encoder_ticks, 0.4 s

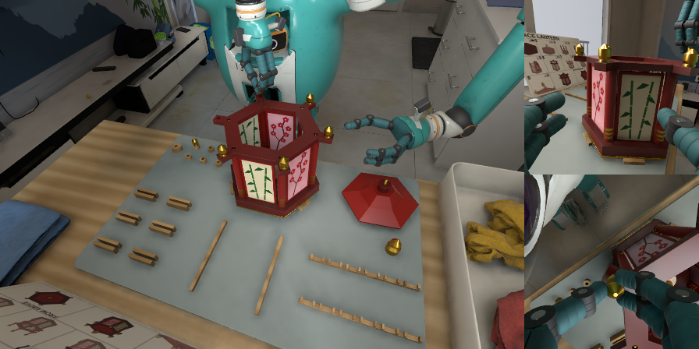R joints 117 32 -76 126 103 -80 60, 246 38 1008, 2 2 -100, 53 85 3, 6, tips 0 -12 145, 12 11 146, -12 12 146. L joints 86 97 -147 115 -131 -73 -89, 302 296 935, 50 -86 0, -86 -50 0, 89, tips 0 54 145, 12 -53 146, -12 -53 147. Torso joints 467. Base. Camera 796 265 1340, -62 -27 -74, -33 94 -7
3377,2411,1185,3477,3219,1135,2729,6,0,-12,145,12,11,146,-12,12,146,3027,3150,378,3358,553,1221,1032,89,0,54,145,12,-53,146,-12,-53,147,467,0,0,2048

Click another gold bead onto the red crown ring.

3375,2409,1183,3477,3215,1137,2730,0,0,3,138,12,0,141,-12,-1,141,3027,3150,378,3358,553,1221,1032,90,0,54,145,12,-53,146,-12,-53,147,467,0,0,2048
